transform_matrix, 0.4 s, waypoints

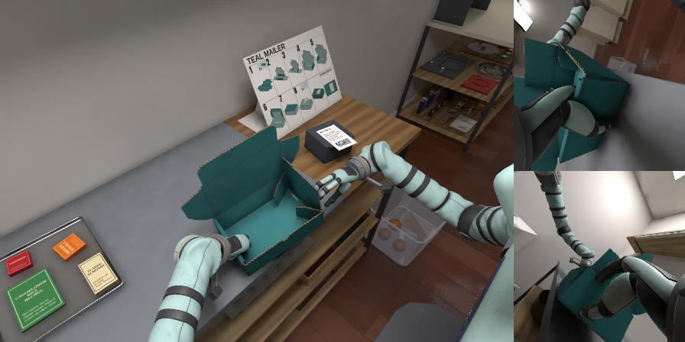R 452 -173 953, 17 72 -67, 14 65 74, 53, tips 13 4 104, 18 68 106, 4 72 104. L 540 49 866, 41 -17 -90, 22 97 -9, 4, tips 12 -28 104, 16 -44 103, 4 -45 103. Base. Camera 170 332 1575, 52 -51 -68, -70 -72 0
right matrix: -0.976 0.138 0.169 0.452 0.218 0.654 0.725 -0.173 -0.010 0.744 -0.668 0.953; gripper: 0.053; thumb: 0.013 0.004 0.104; index: 0.018 0.068 0.106; middle: 0.004 0.072 0.104
left matrix: -0.888 0.215 0.406 0.540 0.157 0.973 -0.171 0.049 -0.432 -0.088 -0.898 0.866; gripper: 0.004; thumb: 0.012 -0.028 0.104; index: 0.016 -0.044 0.103; middle: 0.004 -0.045 0.103
base: 0.000 0.000 0.000

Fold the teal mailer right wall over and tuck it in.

right matrix: -0.975 0.150 0.162 0.452 0.221 0.676 0.704 -0.173 -0.004 0.722 -0.692 0.943; gripper: 0.072; index: 0.017 0.092 0.102; middle: 0.002 0.086 0.106
left matrix: -0.890 0.208 0.405 0.539 0.159 0.976 -0.151 0.046 -0.427 -0.070 -0.902 0.858; gripper: 0.000; thumb: 0.015 -0.051 0.095; index: 0.017 -0.035 0.099; middle: 0.004 -0.042 0.102
